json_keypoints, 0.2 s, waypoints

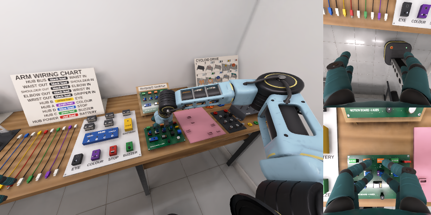R 503 -169 867, 38 -3 -93, -8 -100 0, 20, tips 19 -18 131, 19 18 131, -19 18 131, -19 -17 131. L 333 359 991, 0 0 -100, 0 -100 0, 112, tips 19 66 131, 19 -66 131, -19 -66 131, -19 66 131. Base. Camera 132 -30 1303, 72 -27 -63, -35 -94 0
{"right": {"points": [457.8, -165.4, 978.1, 504.7, -148.8, 867.0, 501.4, -189.0, 866.9], "thumb": [18.5, -18.5, 131.0], "index": [18.6, 18.1, 131.0], "middle": [-18.6, 17.7, 130.8], "ring": [-18.6, -17.5, 130.6]}, "left": {"points": [332.9, 358.9, 1111.1, 332.7, 293.1, 991.1, 332.7, 424.8, 991.2], "thumb": [18.6, 66.1, 131.0], "index": [18.6, -66.1, 131.0], "middle": [-18.6, -66.1, 131.0], "ring": [-18.6, 66.1, 131.0]}, "base": [0.0, 0.0, 0.000]}

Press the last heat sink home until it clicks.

{"right": {"points": [462.5, -138.8, 966.5, 508.2, -122.6, 855.0, 505.1, -162.3, 855.0], "thumb": [18.5, -18.0, 130.9], "index": [18.6, 18.2, 131.0], "middle": [-18.6, 18.1, 130.9], "ring": [-18.6, -17.9, 130.8]}, "left": {"points": [333.1, 359.3, 1110.9, 333.0, 293.5, 990.8, 333.0, 425.2, 990.9]}, "base": [0.1, 0.2, 0.000]}
